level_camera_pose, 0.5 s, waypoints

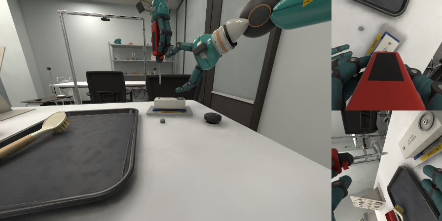R 33 -4 429, -66 44 61, 32 90 -30, 108, tips 0 -63 146, 12 62 147, -12 62 147. L -23 -88 511, 0 100 0, -48 0 88, 36, tips 0 25 145, 12 -28 146, -12 -27 146. Base. Head 22 17. Camera 918, 0 30 96, 100 0 0
R508499357434544561532590470108t500500500i500500500m500500500 L494478378500600500452500588036t500500500i500500500m500500500 B500500500 E500500

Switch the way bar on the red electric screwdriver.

R507499359435544561532590470110i500501500 L494478378500600500452500588020t500470487i500525491m500524492 E501500
